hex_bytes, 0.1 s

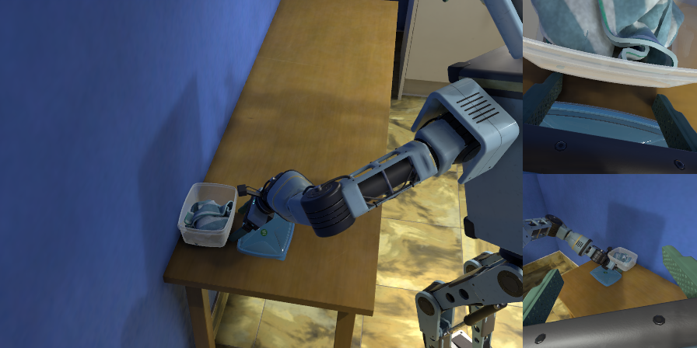R 451 667 1520, -79 17 -58, -61 -18 77, 110. L -90 1203 1141, -63 77 14, 22 0 98, 100. Camera 1219, -1 66 75, 100 2 0

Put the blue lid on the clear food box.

8008008008008008000007A57D07A47FA80380F17B
